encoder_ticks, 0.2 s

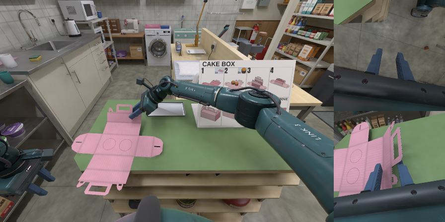R joints 81 10 -92 54 -52 49 -62, 587 93 953, 3 77 -64, 100 -4 0, 33. L joints 65 85 -81 122 -97 74 -56, 335 356 886, 0 -9 -100, -100 5 -1, 31. Torso joints 405. Base. Head -6 39. Camera 114 -9 1343, 77 -8 -64, -11 -99 0
2968,2158,1001,2660,1459,2610,1340,33,2786,3020,1122,3437,949,2890,1410,31,405,0,0,2048,1977,2497

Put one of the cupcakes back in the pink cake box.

2993,2211,1002,2726,1458,2617,1366,46,2725,3088,1085,3488,973,2768,1377,43,405,0,0,2048,1977,2497
